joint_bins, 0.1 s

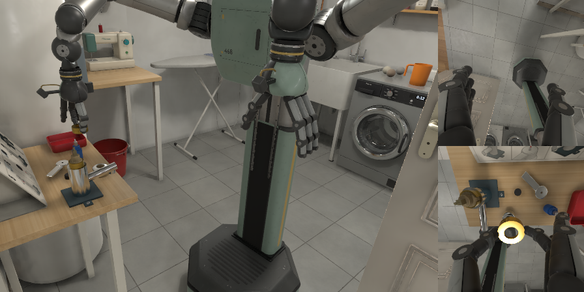R joints 115 42 -128 96 -67 16 -123, 559 -296 189, 1 0 -100, -9 -100 0, 39, tips 0 -29 144, 23 84 143, 0 28 146, -23 78 145. L joints 153 55 -141 124 -77 29 -123, 422 331 332, 0 0 -100, 0 -100 0, 126, tips 0 76 145, 23 -74 147, 0 -74 147, -23 -74 147. Torso joints 779. Base. Camera 913 622 573, -67 -60 -44, -68 73 5

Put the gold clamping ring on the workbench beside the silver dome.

117 138 133 130 128 117 147 50 128 128 128 128 128 128 128 128 128 128 128 128 128 128 128 128 128 128 128 255 128 128 128 128 128 128 128 128 128 128 128 128 128 128 128 128
